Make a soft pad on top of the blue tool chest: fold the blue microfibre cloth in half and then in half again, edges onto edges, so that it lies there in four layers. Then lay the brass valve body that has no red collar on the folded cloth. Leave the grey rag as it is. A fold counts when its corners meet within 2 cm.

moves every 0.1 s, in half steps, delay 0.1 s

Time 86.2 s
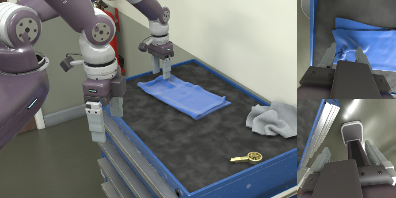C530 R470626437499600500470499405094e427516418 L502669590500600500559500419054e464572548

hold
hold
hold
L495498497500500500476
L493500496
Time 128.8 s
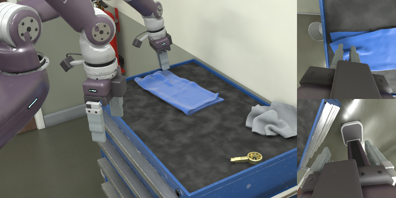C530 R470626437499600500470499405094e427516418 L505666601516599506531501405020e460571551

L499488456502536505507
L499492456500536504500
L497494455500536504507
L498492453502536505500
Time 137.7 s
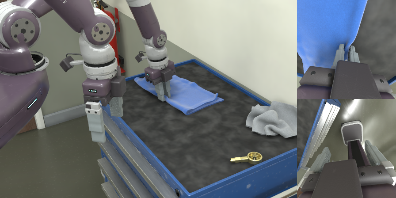C530 R470626437499600500470499405094e427516418 L504676560510599507420513441012e471559535

L504502505
L504502505
L506504506
L505504503
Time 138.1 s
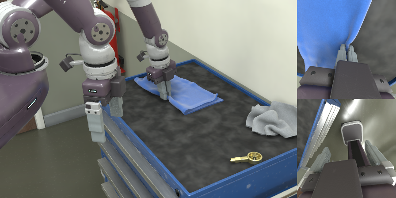C530 R470626437499600500470499405094e428516418 L505676561510599507420512441009e471560535

L502504501
hold
L500502500
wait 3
L492496486499500502500
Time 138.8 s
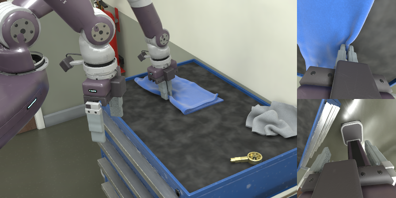C530 R470626437499600500470499405094e428516418 L506676561510599507420512441009e471560535

L482490470498500504500
L474490456496502507500
L469492449494502511500
L468496446495500509500
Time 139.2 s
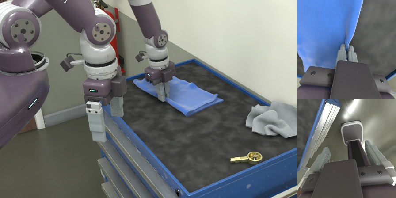C530 R470626437499600500470499405094e427516418 L502675555507600505419508441009e471557533

L469500449496500507500
L474504456
L477504463497500501517
L480500473
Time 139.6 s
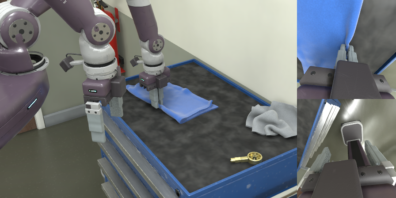C530 R470626437499600500470499405094e427516418 L496676545503600503419504441012e472555529

L485498485500500500505
L490492493
L493484496500500500504
L498472499
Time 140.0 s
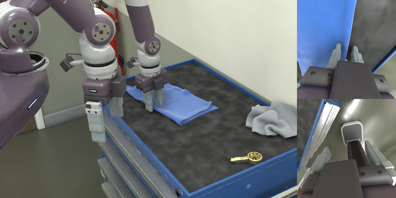C530 R470626437499600500470499405094e427516418 L494675542503600503419504441035e472553527

L500464500
L500472500
hold
hold
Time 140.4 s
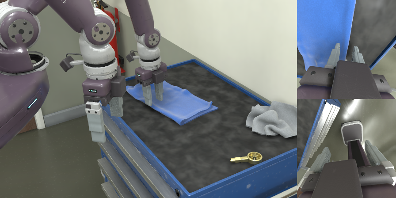C530 R470626437499600500470499405094e427516418 L494670542503600503419504441035e470548526

hold
hold
L496484532500494500500
L494470565499488502504
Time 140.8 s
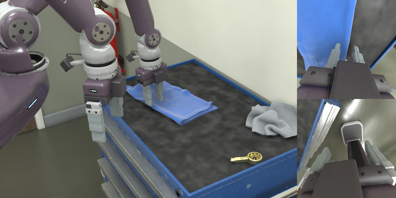C530 R470626437499600500470499405094e427516418 L494670543503600503419504441035e471548526

L494472590497482501500
L492482603497480501500
L494492608499480502497
L494498608499480502500
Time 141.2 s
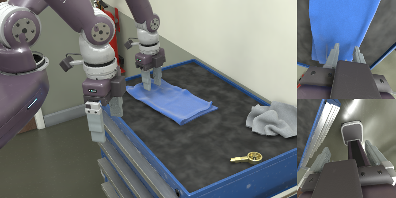C530 R470626437499600500470499405094e427516418 L493665563502600501428502431039e465549536

L494506608499478502500
L493516605502480501500
L494526595502482501500
L495528577502484501500
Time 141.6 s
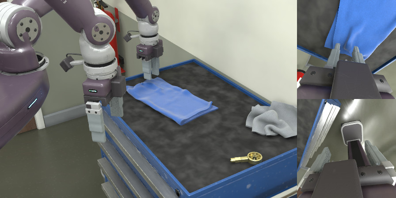C530 R470626437499600500470499405094e427516418 L492667586500600499439500421036e461560547

L496518545
hold
hold
hold
